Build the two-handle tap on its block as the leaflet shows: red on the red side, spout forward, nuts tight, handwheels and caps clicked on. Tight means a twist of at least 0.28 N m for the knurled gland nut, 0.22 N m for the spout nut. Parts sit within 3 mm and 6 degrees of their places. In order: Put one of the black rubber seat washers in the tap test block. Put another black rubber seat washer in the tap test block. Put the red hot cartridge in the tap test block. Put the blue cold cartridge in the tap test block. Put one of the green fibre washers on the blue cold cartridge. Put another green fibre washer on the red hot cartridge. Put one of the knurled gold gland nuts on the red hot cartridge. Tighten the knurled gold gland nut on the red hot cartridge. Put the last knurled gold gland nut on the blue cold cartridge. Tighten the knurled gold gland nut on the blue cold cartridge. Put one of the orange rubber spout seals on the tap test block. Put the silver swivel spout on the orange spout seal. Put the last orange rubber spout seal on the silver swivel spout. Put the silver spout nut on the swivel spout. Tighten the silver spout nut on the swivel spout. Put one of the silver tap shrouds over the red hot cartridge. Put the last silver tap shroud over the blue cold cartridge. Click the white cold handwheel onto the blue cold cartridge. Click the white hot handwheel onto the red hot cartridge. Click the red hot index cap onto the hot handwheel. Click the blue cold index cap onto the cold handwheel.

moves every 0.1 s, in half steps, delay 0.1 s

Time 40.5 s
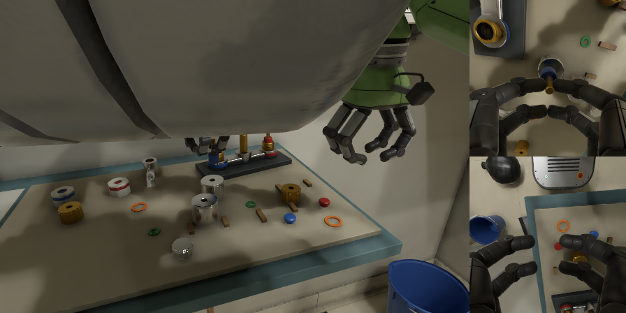C524 R552548357500600500403500476026t519479631i518521631m482521630r482479630e592507295 L484554384500600499548499412006t518512631i518490631m482493630r482508629e489506309

L504490580504532501500t500497499i500505498m500503499r500497499
L504496568504528499500r500496499
L501502559504524499500t500496498i500505498m500503499
L498508542502516500500t500497498
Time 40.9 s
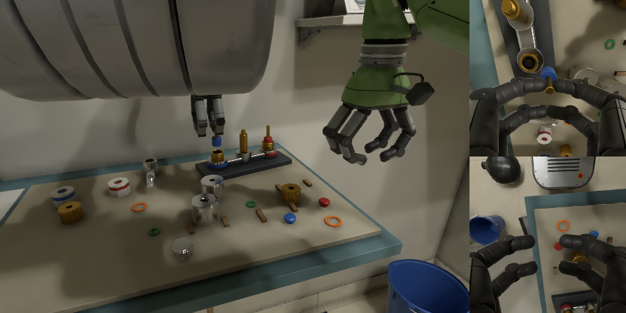C524 R553548357500600500403500476026t519479631i518521631m482521630r482479630e592507294 L484552402501600499525499403005t518512631i518491630m482493629r482507629e488501327

L497514528502510500500t500498499i500503499m500502500r500499500
L497516514504506501500m500501500
L498514502i500502499
L499508496502500500500t500499499m500500499r500500499
